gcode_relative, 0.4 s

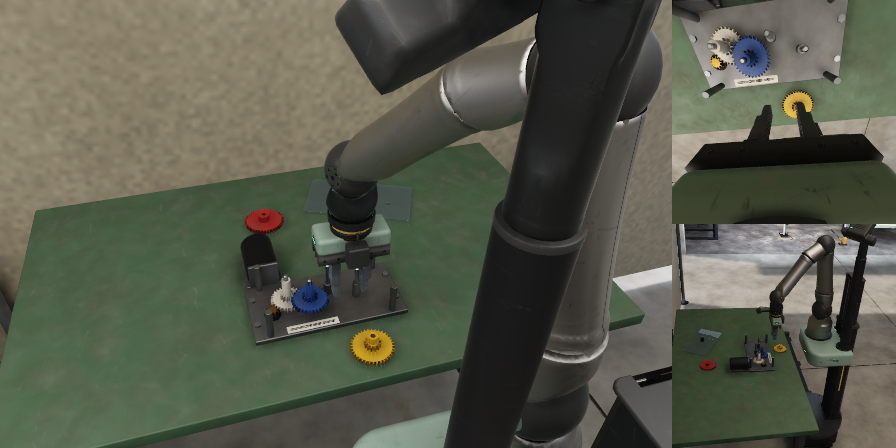R 333 143 115, 1 0 -100, -1 -100 0, 34. Base. Camera -287 332 750, 76 -20 -62, -26 -97 0

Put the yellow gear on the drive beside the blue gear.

G91 G1 X-32.7 Y-24.4 Z-16.8 A0.1 B-0.2 C0.6 S34.5
